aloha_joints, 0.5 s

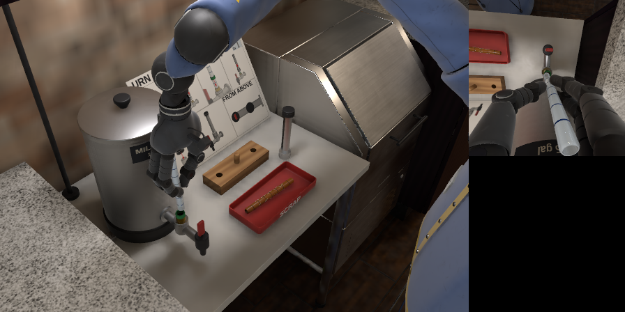R joints 130 4 -110 97 -64 35 114, 678 191 205, 2 6 -100, 30 95 6, 3, tips 0 -12 176, 15 14 178, -15 15 178. Torso joints 455. Camera 263 761 891, 33 -67 -66, -90 -44 -1
[2.262, 0.068, -1.913, 1.698, -1.117, 0.619, 1.984, 0.02, 0.000, -0.012, 0.176, 0.015, 0.014, 0.178, -0.015, 0.015, 0.178, 0.455]

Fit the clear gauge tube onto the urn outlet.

[2.251, 0.066, -1.913, 1.702, -1.112, 0.604, 1.989, 0.00, 0.000, -0.009, 0.175, 0.015, 0.011, 0.176, -0.015, 0.013, 0.177, 0.456]
